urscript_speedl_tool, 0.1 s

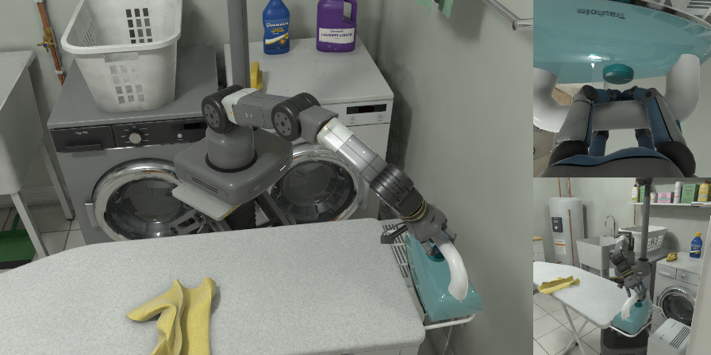R 368 846 850, 61 79 8, 45 -43 78, 0, tips 0 -10 118, 8 0 119, 0 4 118, -5 0 119. Camera 1816, -2 61 79, 100 3 0

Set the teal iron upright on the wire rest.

speedl(in_tool([0.008, -0.001, 0.008, 0.00, 0.00, 0.00]), a=5)
rq_move(255)
set_thumb([0.000, 0.014, -0.005])
set_index([-0.021, 0.010, -0.005])
set_middle([0.000, -0.010, -0.006])
set_ring([0.011, 0.010, -0.006])
